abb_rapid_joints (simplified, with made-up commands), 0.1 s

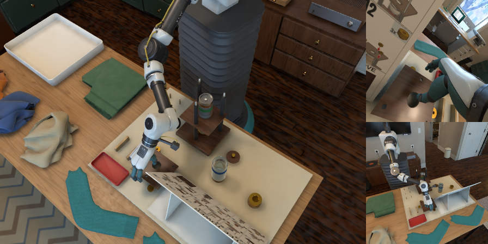R joints 2 54 63 21 -59 71, 332 -729 73, 0 0 -100, 18 -98 0, 75, tips 15 2 124, 24 91 126, 6 93 126, -10 41 66, -22 39 60. Torso joints 417. Base. Camera 858 -946 1199, -44 35 -83, 65 76 -3
MoveAbsJ [2.0,54.2,62.8,20.9,-59.4,71.5], v10, fine, tool0;
g_MoveTo 74.6;
Set_thumb [15.3,2.4,124.3];
Set_index [23.5,91.1,125.6];
Set_middle [6.5,92.8,125.5];
Set_ring [-10.3,40.5,66.3];
Set_little [-21.8,38.7,59.9];
Set_torso [416.9];
Set_base [0.0,0.0,0.0];

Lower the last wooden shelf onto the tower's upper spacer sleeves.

g_MoveTo 72.2;
Set_thumb [15.4,2.7,124.3];
Set_index [23.5,90.7,125.6];
Set_middle [6.1,90.8,125.5];
Set_ring [-10.3,39.5,66.3];
Set_little [-20.8,38.7,59.9];
Set_base [0.2,-0.2,0.0];
